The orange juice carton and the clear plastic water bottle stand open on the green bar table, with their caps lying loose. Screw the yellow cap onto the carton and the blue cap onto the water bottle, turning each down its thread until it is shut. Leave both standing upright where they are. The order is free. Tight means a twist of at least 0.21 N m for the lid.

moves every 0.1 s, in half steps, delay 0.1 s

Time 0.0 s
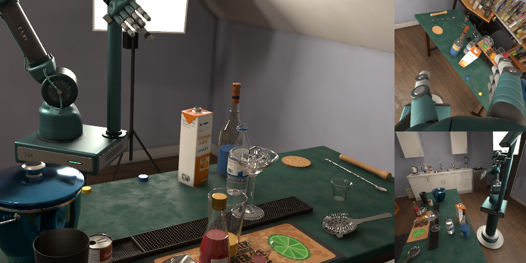C518 R461545649571560463484462409126t500424645i535574647m512574647r488574647l465574647

hold
R501504494499498503500t500503500i500496500m500496500r500496500l500496500
R503512486497496507500t500507500i500493500m500493500r500493500l500493500
R503516479497494509500t500510500i500490500m500490500r500490500l500490500
R504518476497494509500t500510499i500490499m500490499r500490499l500490499
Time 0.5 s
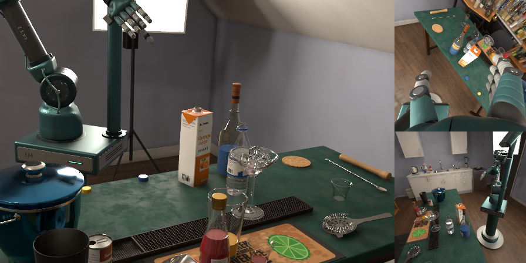C518 R462547648570562463487461409121t500429645i535568647m512568647r488568647l465568647

R503520472498494511500t500509499i500490499m500490499r500490499l500490499
R504522469496492512500t500508500i500490500m500490500r500490500l500490500
R504522466497490514500t500507499i500490500m500490500r500490500l500490500
R505522468497490514500t500507499i500489500m500489500r500489500l500489500
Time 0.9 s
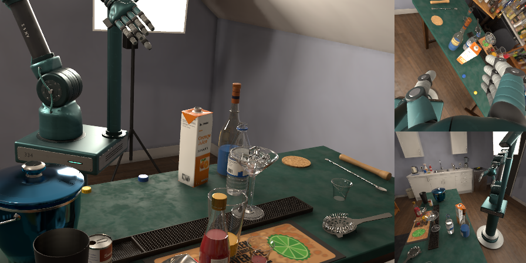C518 R462551642566566465495457410098t500439645i535555647m512555647r488555647l465555647

R505524468497490514500t500507499i500489500m500489500r500489500l500489500
R505530461494488516500t500508500i500488500m500488500r500488500l500488500
R507540445493484522500t500509500i500488500m500488500r500488500l500488500
R510548434493480526500t500510500i500488500m500488500r500488500l500488500
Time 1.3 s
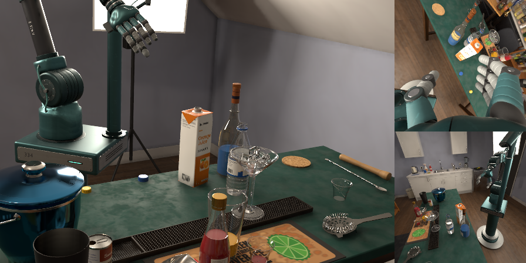C518 R463556635561572468507455411078t500445645i535542647m512542647r488542647l465542647

R512556423494476530500t500511500i500488500m500488500r500488500l500488500
R512562416493472533500t500511500i500495500m500495500r500495500l500495500
R513568410494470535500t500511500i500495500m500495500r500495500l500495500
R513570410494468535500t500511500i500496500m500496500r500496500l500496500
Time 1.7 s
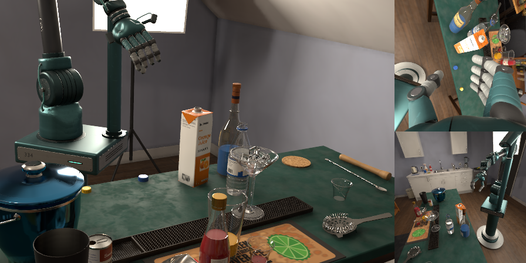C518 R465568619550583474532455417057t500456645i535531647m512531647r488531647l465531647

R514574412494462535500t500512500
R513578417494458535500t500502500i500499500m500499500r500499500l500499500
R511586426494450535500t500510498i500495499m500495499r500495499l500495499
R512592435494444535500t500502500i500499500m500499500r500499500l500499500
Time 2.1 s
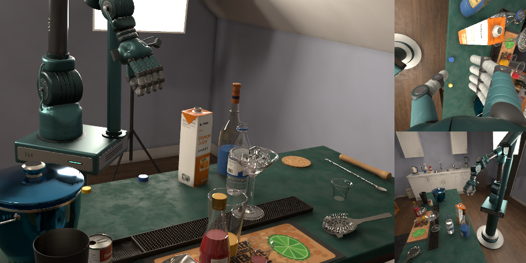C518 R468585601533593484567465434044t500465645i535527646m512527646r488527646l465527646

R510598446494436535500t500505500i500501500m500501500r500501500l500501500
R509602456495430532500t500506499i500499500m500499500r500499500l500499500
R507608467496424531500t500514497i500496499m500496499r500496499l500496499
R506610477498422530500t500502500i500501500m500501500r500501500l500501500
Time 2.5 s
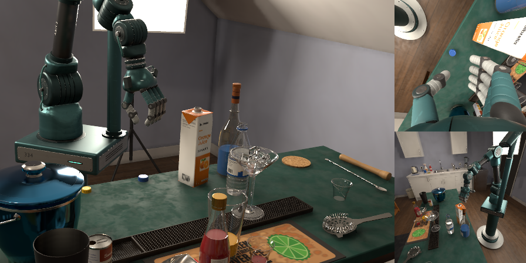C518 R469603592518598492593480468038t500470644i535526646m512526646r488526646l465526646

R503610486500420526500
R503602493503422522500
R501582497504436517500
R502560499503452512500
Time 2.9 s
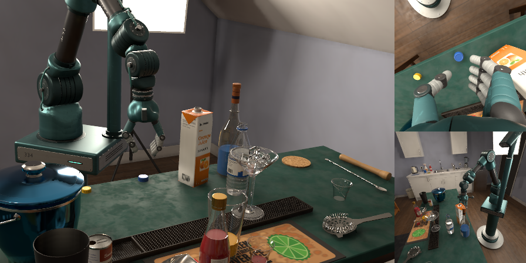C518 R470624590504600499598497521036t500472644i535527646m512527646r488527646l465527646

R500532500502474506500
R500514500
hold
R500500500500500500500
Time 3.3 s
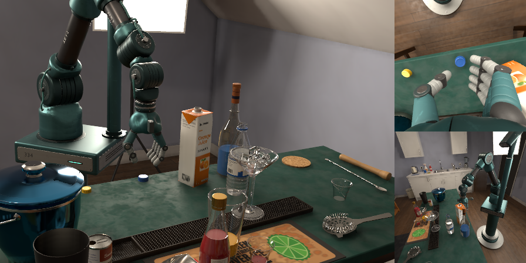C518 R469630589500600500593500536037t500471644i535527646m512527646r488527646l465527646

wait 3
R498518501
R497538502
R497558502
R497560502
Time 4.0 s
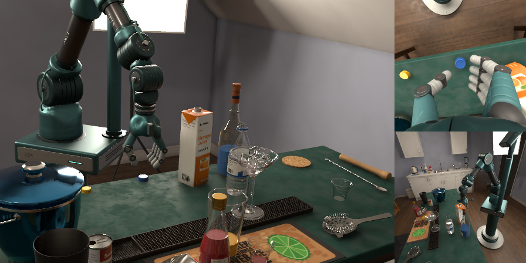C518 R469634590500600500593500536037t500471644i535527646m512527646r488527646l465527646

R497554502
R498538501
R500520500
hold
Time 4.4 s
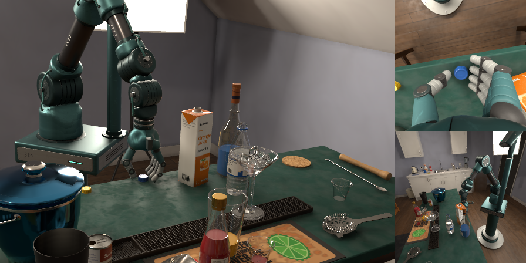C518 R469644590500600500593500536037t500471644i535527646m512527646r488527646l465527646

hold
Rt500503500i500497500m500497500r500497500l500497500
R500500500t500507500i500494500m500494500r500494500l500494500
Rt500510500i500491500m500491500r500491500l500491500
Rt500504499i500499500m500499500r500499500l500499500
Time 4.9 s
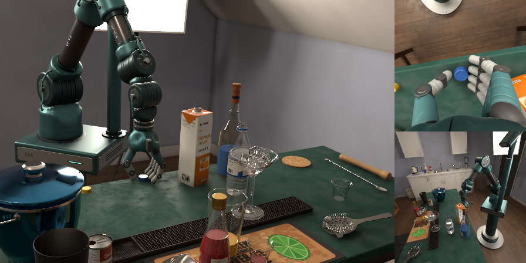C518 R469644590500600500593500536031t500474644i535523646m512523646r488523646l465523646

Rt500515495i500495499m500495499r500495499l500495499
Rt500523490i500492497m500493497r500491497l500493497
Rt500524489i500490497m500490497r500488496l500491497
Rt500522490i500492498m500488497r500485496l500492498
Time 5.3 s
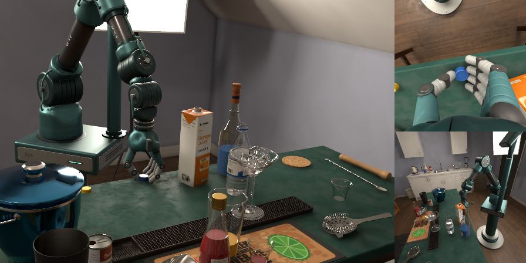C518 R469644590500600500593500536022t500482642i535516645m512521646r488523646l465516644

Rt500520491m500486496r500482495
Rt500519492m500484496l500497500
Ri500498500m500484495r500480494l500498500
R500488500
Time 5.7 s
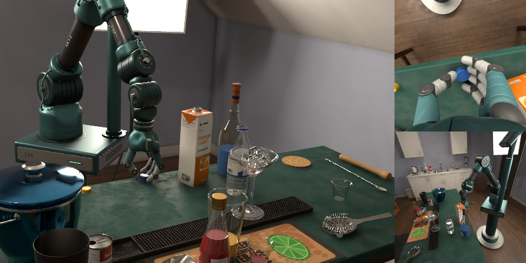C518 R469644590500600500593500536021t500484642i535510643m512522647r488524647l465510643

R500464500
R500432500t500518493
R500404500
R500386500t500513496i500503501m500486496r500482495l500502501
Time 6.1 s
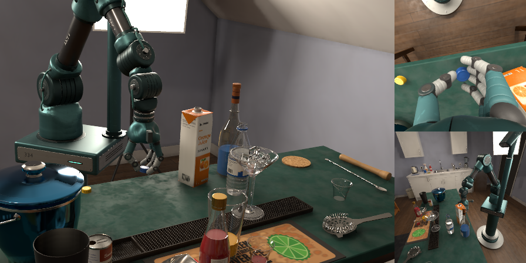C518 R469635590500600500593500536021t500483642i535509643m512522647r488524647l465509643

R500378500t500513495
R500376500t500515493i500502500m500486495
R500374500t500515494m500487496r500484495
R500376500
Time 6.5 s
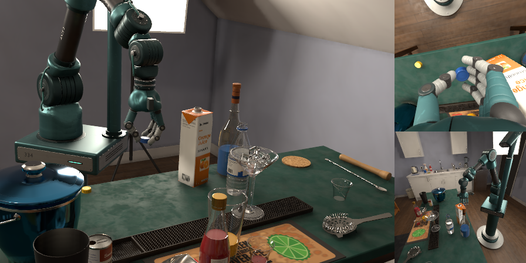C518 R469608590500600500593500536022t500482643i535511644m512521647r488523647l465511644

R500376500t500514495m500488496l500501500
R506380498500496500500
R515382497500488500500
R543412493500466500500
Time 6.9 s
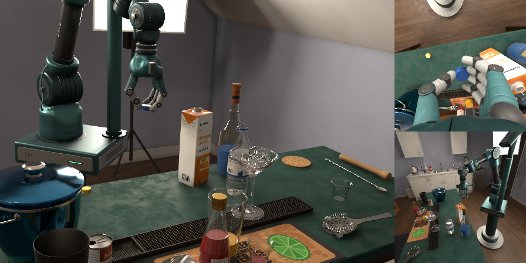C518 R470584590500600499592500539022t500482643i535511644m512521647r488523647l465512644

R583458489499434498500
R613500483497410499500
R625514483496400498500
R625516483496400498500
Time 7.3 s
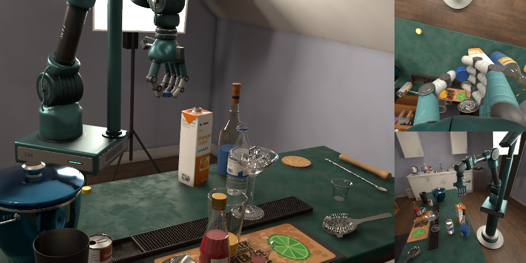C518 R486579588501600499566500575022t500482643i535511644m512521647r488523647l465512644

R623514484496400498500t500513495i500501501m500489496r500485495
R623516484494400499500
R622514482493400497500
R622516482493402497500
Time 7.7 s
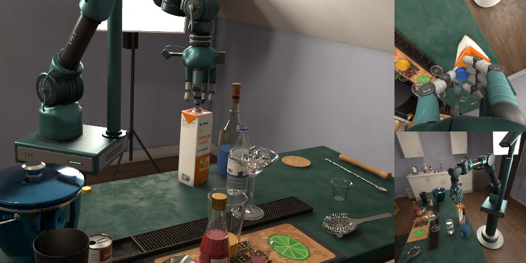C518 R510581584503600498503502600022t500482644i535512644m512520646r488523647l465512644

R616514484492404498500
R603512486492416498500
R579508489494436499500
R549506492496460498500
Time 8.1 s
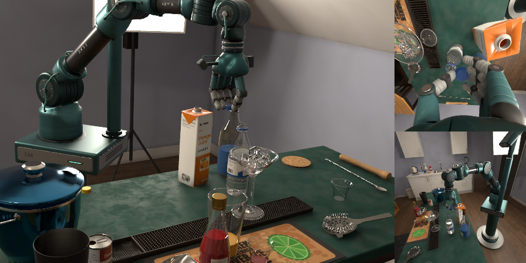C518 R534584581506600496441507580022t500482644i535512644m512520646r488523647l465512644

R523504499497480499500
Rt500510496i500501500m500490497r500486495l500502500
R500500500t500507498i500502501m500492498r500487496l500503501
hold
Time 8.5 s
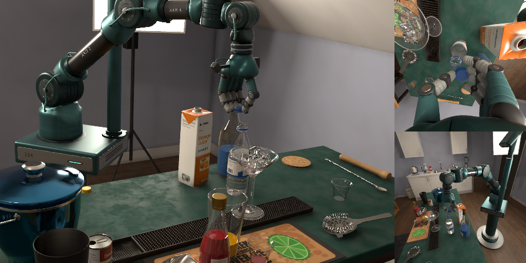C518 R537584581506600495434508575022t500481644i535513645m512520646r488522647l465513644

Rt500509497i500501500m500492497
Rt500511496
Rr500489496
Rm500493498
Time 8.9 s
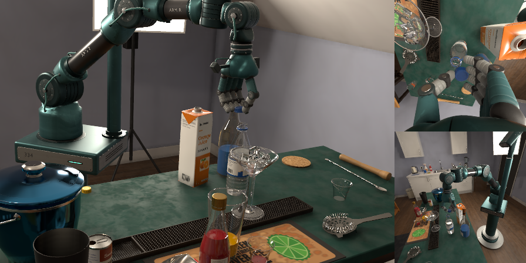C518 R537584581507600495434508575023t500480644i535514645m512519646r488522647l465514645

hold
hold
R505512490501500502500
R510524479503500505500
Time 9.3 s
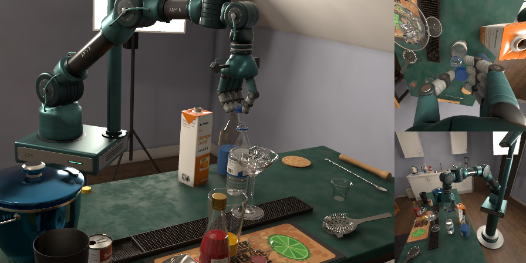C518 R537584580507600495434508575023t500480644i535514645m512519646r488522646l465514645

R512534475
R510532482503500505500
R505526490
R504522495
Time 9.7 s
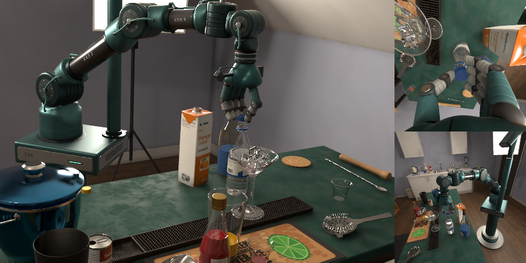C518 R539590576503600498434504575023t500480644i535514645m512519646r488522646l465514645

R500516500
R500516500
R500510500
R500504500
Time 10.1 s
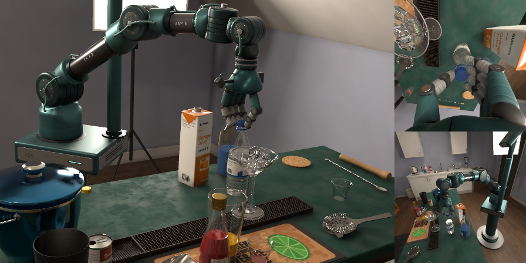C518 R539593576503600498434504575023t500480644i535514645m512519646r488521646l465514645

Rt500514495i500499500m500492498r500488497l500498500
Rt500517493i500498499m500491497r500487496l500497499
Rt500519492i500497499r500486496
R500504500500506500500l500498499
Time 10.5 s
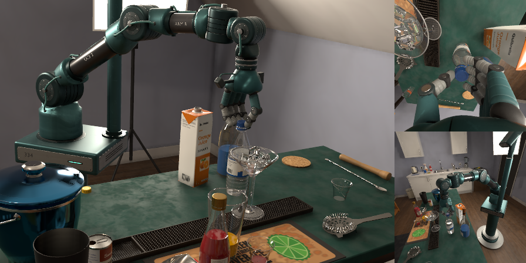C518 R539593576503600498434503575022t500480644i535513644m512519646r488521646l465513645

R500508500502518499500m500490497r500485495l500498499
R500510500501538497500r500485496
R497510499501560497500
R498510501502582499500
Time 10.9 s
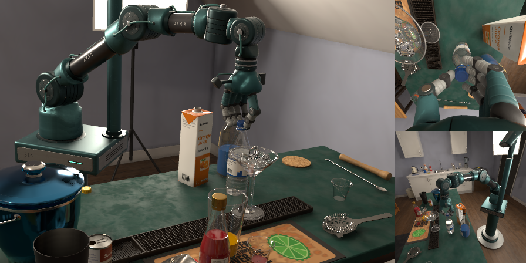C518 R539594576503600498448504585022t500480644i535511644m512519645r488521646l465511644

R497510499503600498500
R498510501503610498500
R498510501503614498500
R499510503503616498500
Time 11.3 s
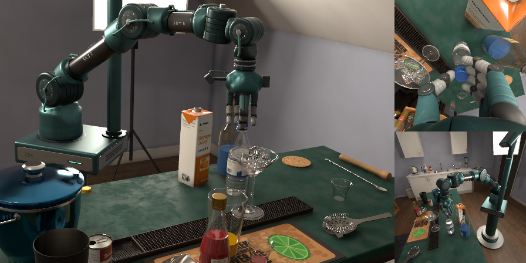C518 R538594576503600498512502599021t500480644i535511644m512518645r488521646l465511644

R499510503503616498500
R501510504503616498500
R501510504503616498500
R502510503503616498500
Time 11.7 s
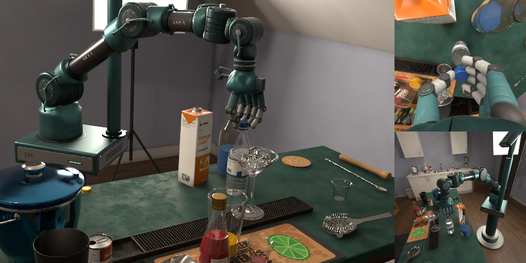C518 R538594577504600498579499562021t500481644i535511644m512519645r488521646l465511644

R501510502503616498500
R504512502503614498500
R504512502506614498500
R504510502506616498500
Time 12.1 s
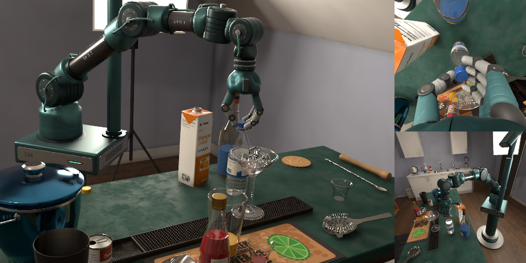C518 R539594578504600497599496489021t500481643i535511644m512519645r488522646l465511644

R502512499503616498500
R503512501503616498500
R503512501504614499500t500518493i500499500r500484495
R503512498506614498500
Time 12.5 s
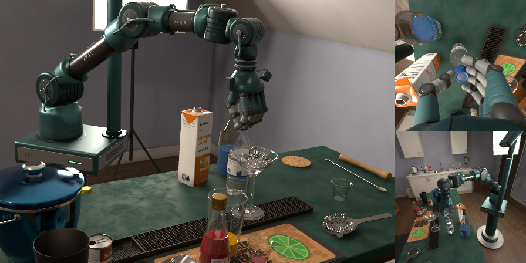C518 R539594578504600497562496422021t500481643i535511644m512519646r488522646l465511644

R504512499505614497500
R502512496503616498500
R502512499504598499500
R502512499504568499500
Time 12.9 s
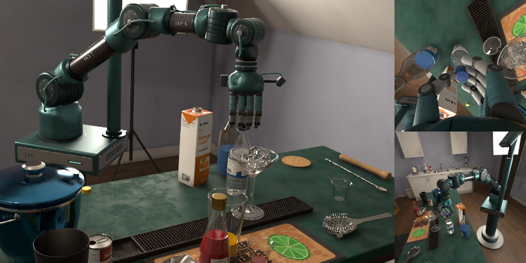C518 R540595577504600497490498401021t500481643i535510644m512519646r488521646l465511644

R501512497502536499500
hold
R500512500
hold
